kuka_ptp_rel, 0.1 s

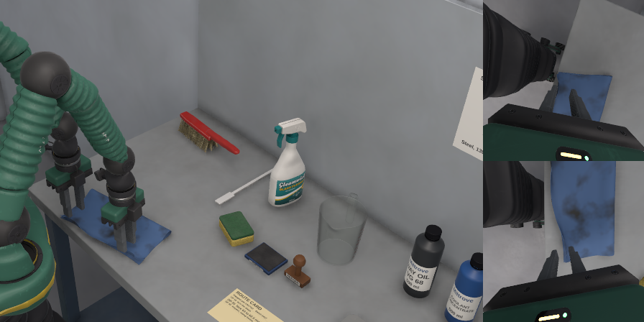R joints -7 22 -4 136 3 22 75, 363 -184 930, 1 -1 -100, 96 28 0, 26. L joints -17 27 18 129 -18 25 -36, 341 17 924, 0 -1 -100, 100 9 0, 30. Torso joints 691. Base. Camera -319 -1213 2130, 58 55 -61, 72 -70 5

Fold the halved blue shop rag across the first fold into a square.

R: PTP_REL {A1 -1.16, A2 -1.45, A3 0.79, A4 0.87, A5 -1.22, A6 0.43, A7 -1.22}
R: GRIP(30.8)
L: PTP_REL {A1 3.49, A2 -0.02, A3 2.08, A4 -0.59, A5 0.17, A6 1.18, A7 -5.46}
